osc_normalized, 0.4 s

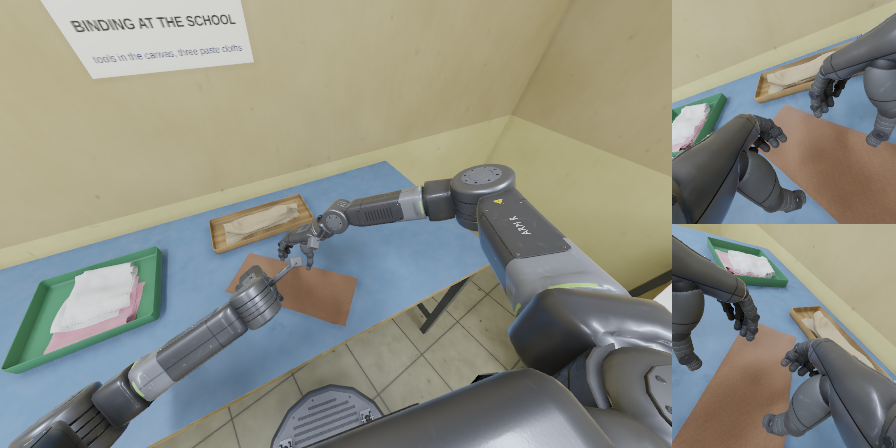R 483 -15 93, -16 20 -97, 63 77 5, 70, tips 15 5 124, 21 89 125, 4 89 125, -13 90 122, -27 89 109. L 416 65 94, 17 -20 -97, -88 -48 -5, 70, tips 15 -4 124, 21 -89 125, 4 -89 125, -13 -90 122, -27 -89 109. Base. Camera 68 -23 674, 66 -19 -72, -27 -96 0

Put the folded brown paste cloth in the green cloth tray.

[0.002, -0.006, -0.001, 0.004, 0.000, 0.000, -0.45, 0.000, 0.000, 0.000, 0.000, 0.000, 0.000, 0.000, 0.000, 0.000, 0.000, 0.000, 0.000, 0.000, 0.000, 0.000, 0.002, -0.006, -0.001, 0.000, 0.000, 0.000, -0.45, 0.000, 0.000, 0.000, 0.000, 0.000, 0.000, 0.000, 0.000, 0.000, 0.000, 0.000, 0.000, 0.000, 0.000, 0.000, 0.122, -0.590, 0.320]
